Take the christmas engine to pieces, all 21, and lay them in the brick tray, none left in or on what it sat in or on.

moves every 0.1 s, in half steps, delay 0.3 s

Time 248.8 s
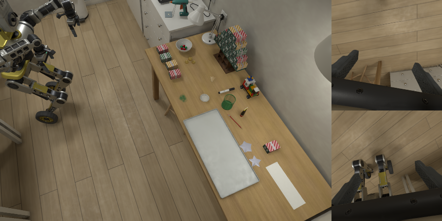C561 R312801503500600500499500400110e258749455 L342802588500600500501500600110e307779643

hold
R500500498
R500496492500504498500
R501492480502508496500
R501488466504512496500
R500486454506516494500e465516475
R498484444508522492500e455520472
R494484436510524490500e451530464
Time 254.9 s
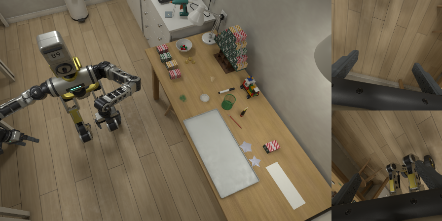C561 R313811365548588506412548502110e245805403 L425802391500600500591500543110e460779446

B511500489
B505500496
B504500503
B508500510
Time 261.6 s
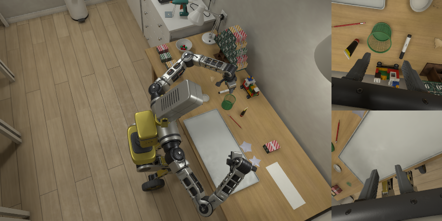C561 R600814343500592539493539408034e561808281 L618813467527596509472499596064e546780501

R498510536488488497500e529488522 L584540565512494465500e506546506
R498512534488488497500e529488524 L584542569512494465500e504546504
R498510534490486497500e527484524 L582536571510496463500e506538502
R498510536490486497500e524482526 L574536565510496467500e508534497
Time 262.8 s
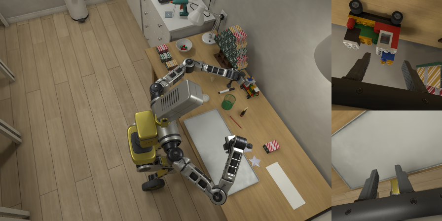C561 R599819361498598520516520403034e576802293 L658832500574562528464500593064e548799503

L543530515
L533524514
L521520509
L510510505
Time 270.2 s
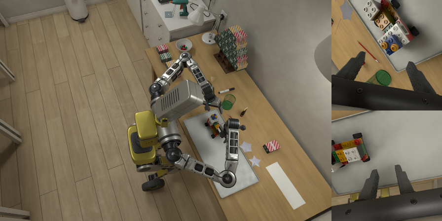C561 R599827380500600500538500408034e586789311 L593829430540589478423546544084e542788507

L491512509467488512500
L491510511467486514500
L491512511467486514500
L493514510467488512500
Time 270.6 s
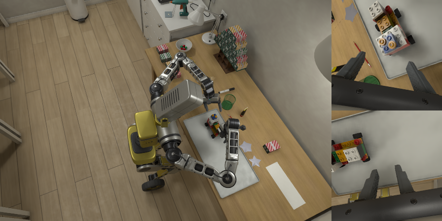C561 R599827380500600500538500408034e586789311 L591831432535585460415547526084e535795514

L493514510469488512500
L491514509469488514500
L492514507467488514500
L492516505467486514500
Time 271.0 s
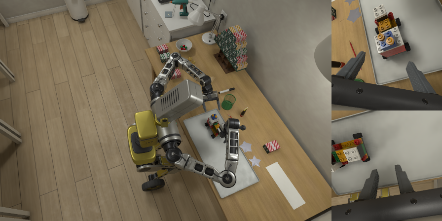C561 R599827380500600500538500408034e586789311 L589834435531575441409541503084e524804520

L494516506467486512500
L494514506467488512500
L494514506469488514500
L494514504469488514500
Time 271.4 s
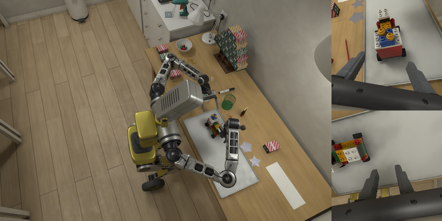C561 R599827380500600500538500408034e586789311 L587837436531564429406531487084e518808522

L494516502467486512500
L496516500467486512500
L496514498467488512500
L496512500471488512500e484514499
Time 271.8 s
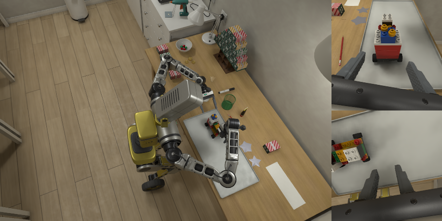C561 R599827380500600500538500408034e586789311 L586840437533546417406515470084e509814524

L498508502481492509500
hold
hold
hold
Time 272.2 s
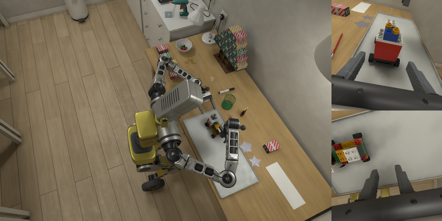C561 R599827380500600500538500408034e586789311 L585843437537532413408501461084e505817524

R495512516 L507514476
R490528533 L515526453
R485546545 L517532445
R481556551 L519530447500502498500
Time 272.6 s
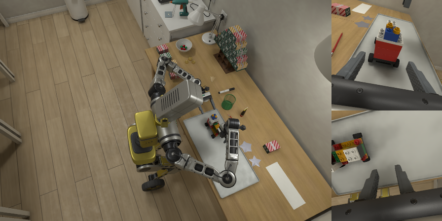C561 R599827380501600500538500408034e586789311 L586843437537531412408500461084e505817524

R479562553 L526530436
R483564547 L531530428
R492556532 L524520441
R501544514 L514512465
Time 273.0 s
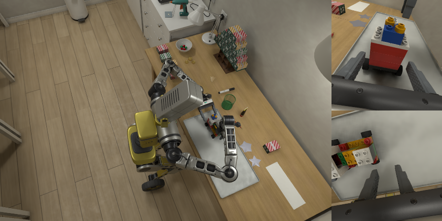C561 R595839392500600500538499408034e591794320 L591851423536531412407500462084e518824519

R504530504 L505506484
R506522502
hold
hold
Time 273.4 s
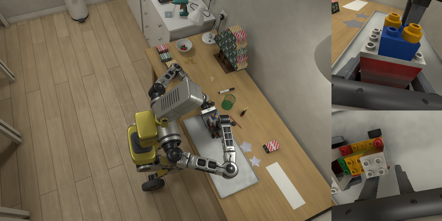C561 R594849396500600500538500408034e592798324 L594854414536531412407500462084e526826515

R500500500
L500500500500500500460
L502500500500500500460
L502500500500500500460
L500500500500500500490
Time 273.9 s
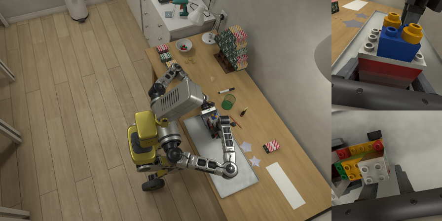C561 R595851396501600500539500408034e592799324 L594854414536531412407501462084e526826515

L500500500500500500490
L500500500500500500490
hold
hold
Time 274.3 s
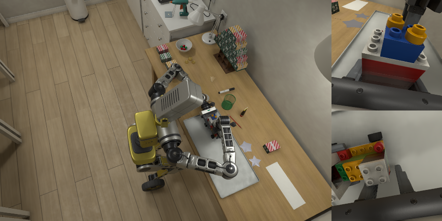C561 R595851396501600500539500408034e592800324 L594854414536531412408501462064e527826515

hold
hold
R498500502500500502500
R496498502500502502466
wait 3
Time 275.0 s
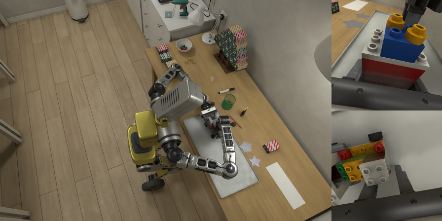C561 R594851396500600500538500407023e592800324 L594854414536531412408501462064e527826515

hold
R498494500
R498484500
R494472498
R492464496
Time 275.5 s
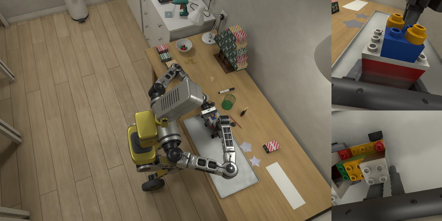C561 R594850396500600500538500407014e592799324 L594854413536530412407501462064e526826515

R494478496
hold
hold
hold
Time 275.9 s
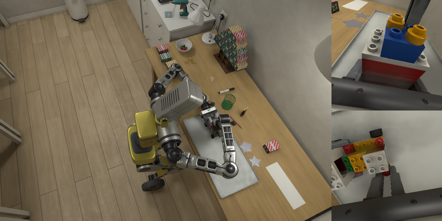C561 R593845396500600500538500407014e592797324 L594854413536531412407500462064e527826515

R500474500
R500446502e498466504
R504424504
R514414507
R539428514 L500500500
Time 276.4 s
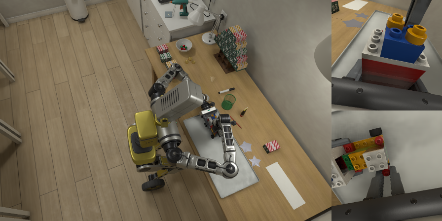C561 R593843395500600500538500407014e592796324 L594854413536531412408500462064e527826515

R563458524e498462530
R568510526e502482530 L500500500500500500500
R564552526e508514529
R557580520
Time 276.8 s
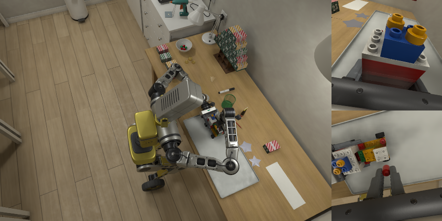C561 R597826397500600500538500407014e592787327 L594854414536531412408500462064e527826515

R547588515
R533594512
R521596509
R512584505
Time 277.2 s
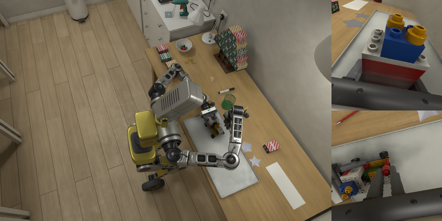C561 R610834403499600500538500407014e593788334 L594854414536531412408500462064e527825515

R502566502
R498546502
R498530502
R500514500
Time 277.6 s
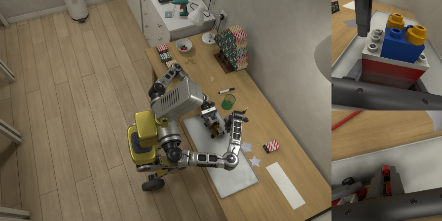C561 R616853404499600500538500407014e595798336 L594854414536531412408500462064e527825515

R500504500
hold
hold
R500502500500500500514
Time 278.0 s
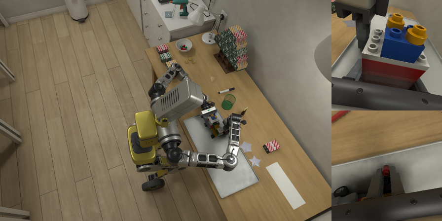C561 R615860405500600500538500407014e595801336 L594854414536531412408500462064e527825515

R500502500500500500512
R500500500
hold
R500486500
R500464498
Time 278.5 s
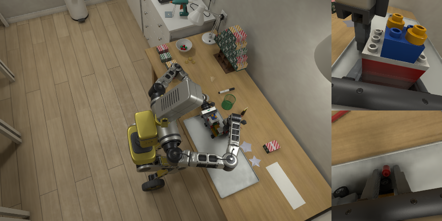C561 R615861405500600500538500407026e595801336 L594854414536531412408500462064e527825515

R492444498
R480430493
R473446490
R469486488
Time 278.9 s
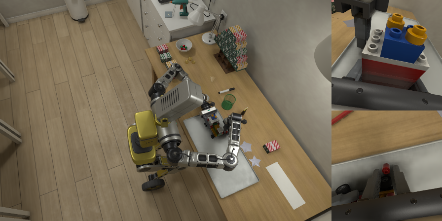C561 R616857405500600500538500407026e595800336 L594854414536531412408500462064e527825515

R471518490
R480524493
R490516495
R498508498
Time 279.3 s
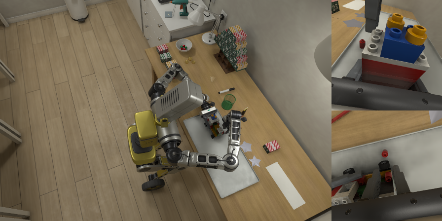C561 R610847403500600500538500407026e594795333 L594854414536531412408500462064e527825515

hold
hold
hold
R498498502500498500500
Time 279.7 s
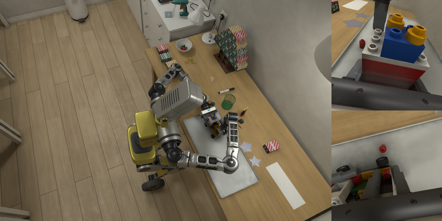C561 R607851402500600500538500407026e594797331 L594854414536531412408500462064e527825515

R498498502500498500474
hold
R500500502
hold
hold
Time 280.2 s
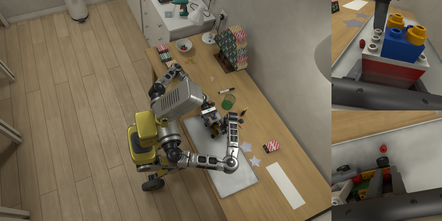C561 R607851402500600500539500408015e594797331 L594854414536531412408500462064e527825515

R500494500
R502484500
R506470502
R512464505
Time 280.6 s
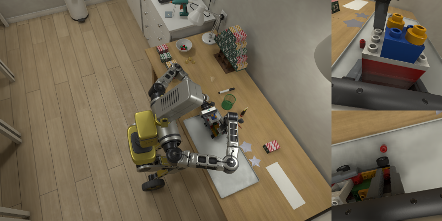C561 R607851402500600500539500408014e594797331 L594854414536531412408500462064e526825515

R508478502
hold
hold
R500500500
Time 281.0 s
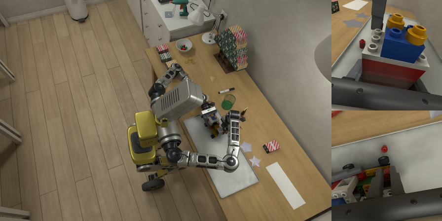C561 R609845403500600500539500408014e594794332 L594854414536531412408500462064e527825515

R502498498500502500500
R509492489500514500500e497488490
R515488479500526500500
R517500477500534500500
R515518479500538500500
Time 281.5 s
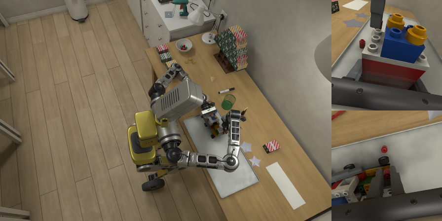C561 R609844402500600500537500407014e594794332 L594854414536531412408500462064e527825515

R511528483500538500500
R507532488500538500500
R504534492500538500500
R504536494500536500500
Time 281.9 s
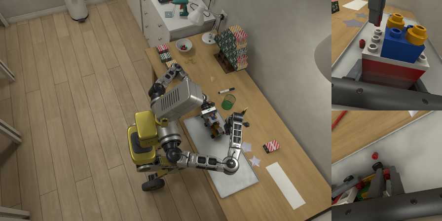C561 R613845397500600500512500401014e593793329 L594854414536531412408500462064e527825515

R504538496500534500500
R502540496500532498500
R500536498500522498500
R500530498500512500500
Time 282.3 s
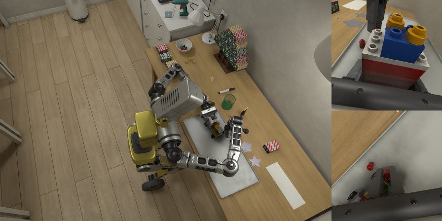C561 R614853396499600500484500401014e593796327 L594854414536531412408500462064e527825515

R500516500
R500504500
hold
hold
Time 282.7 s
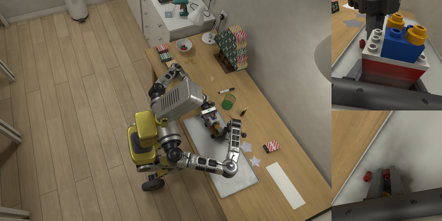C561 R614860395500600500469500405014e593800326 L594854414536531412408500462064e527825515

R500500500500500500515
R500500500500500500507
hold
hold
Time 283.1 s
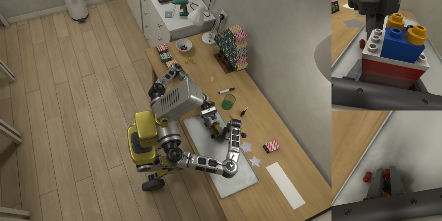C561 R614860395500600500469500405028e593800326 L594854414536531412408500462064e527825515

hold
R500484500
R498456500
R496428502500506500500
R492410505500514500500
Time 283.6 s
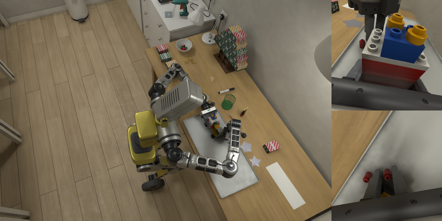C561 R614860395500600500469500405021e593800326 L594854414536531412408500462064e527825515

R483404517500520500500
R472408528500526500500e497446524
R461418542500530502500
R453430553500532502500
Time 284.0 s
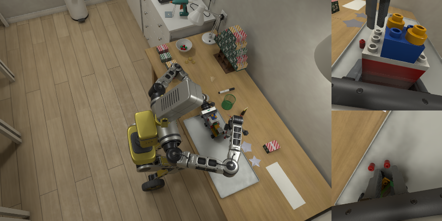C561 R613846396500600500465500406021e593794327 L594854414536531412408500462064e527825515

R444444565498532502500
R439458570498532500500
R437476574500526500500
R437494576502518500500
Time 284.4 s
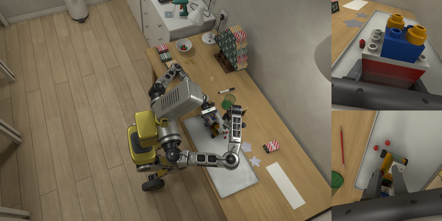C561 R605828404500600500445500416021e592783334 L594854414536531412408500462064e527825515

R452520559502510500500
R474544532500504500500
R491550509
R496538502
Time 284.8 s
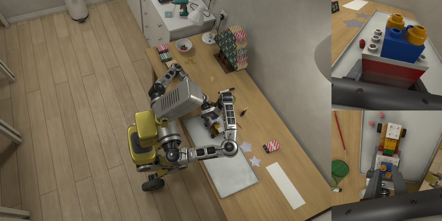C561 R591822420500600500430500428021e591778349 L594854414536531412408500462064e527825515

R500522498
R500510498
hold
hold
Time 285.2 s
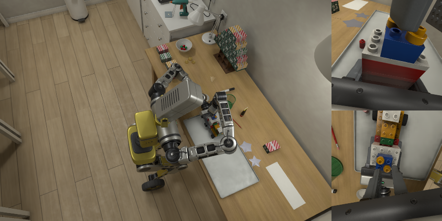C561 R588831425500600500429500430021e592781353 L594854414536531412408500462064e527825515

hold
R500498498500502502479
hold
hold
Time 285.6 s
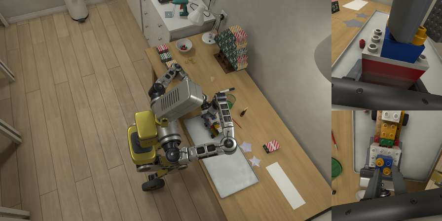C561 R588832424500600500429500430021e592782353 L594854414536531412408500462064e527825515

hold
R500498500
R500492500
R498484500
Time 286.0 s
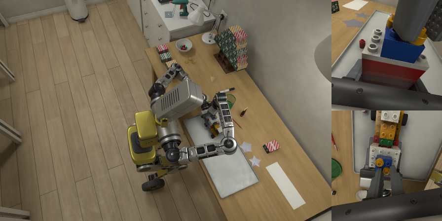C561 R588832424499600500428499430015e592782352 L594854414536531412408500462064e527825515

R498476500
R500468500
R500480500
hold
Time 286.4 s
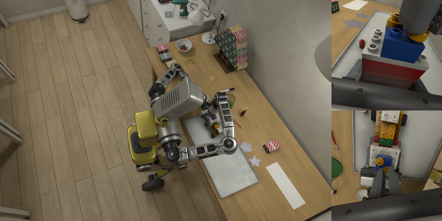C561 R588830424499600500428499430008e592782353 L594854414536531412408500462064e527825515

hold
R485502489
R465506478e500492476
R450528469
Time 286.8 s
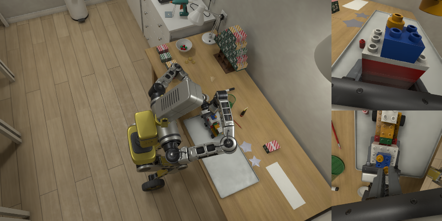C561 R588826424499600500428499430008e591780353 L594854414536531412408500462064e527825515

R442552464500500500500
R442570464
R446578467500500500500
R454582471
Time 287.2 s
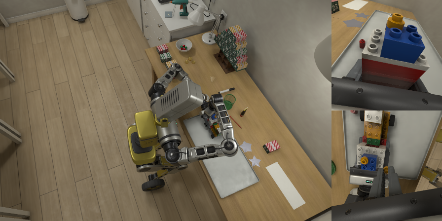C561 R579831419499600500428499430008e591779349 L594854414536531412408500462064e527825515

R463582478
R477572485
R487558491
R494540496
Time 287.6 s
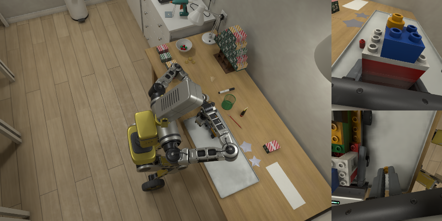C561 R568848412500600500428500430008e593786345 L594854414536531412408500462064e527825515

R498524498
R500510498
R500502500
hold
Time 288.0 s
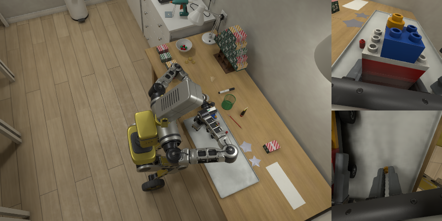C561 R566859410499600500428500430008e594792345 L594854414536531412408500462064e527825515

hold
R500500500500500498515
hold
hold
hold
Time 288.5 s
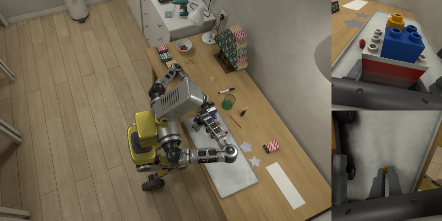C561 R566860410500600500428500430022e594793345 L594854414536531412408500462064e527825515

R500496500
R502472500500504500500
R506442500500510502500e495464490
R518418503500518502500e491450487
R531406510500526500500
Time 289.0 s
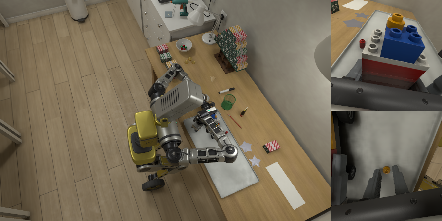C561 R566859410500600500428500430023e594793345 L594854414536531412408500462064e527825515

R545406521500530500500
R554416529500530500500
R570432534500528500500
R584448535500524500500
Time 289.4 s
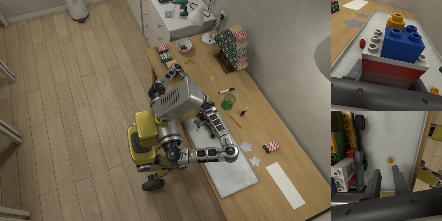C561 R570843411500600500420500440023e593783343 L594854414536531412408500462064e527825515

R578478531500516500500
R561506524500508500500
R533524514
R512526507
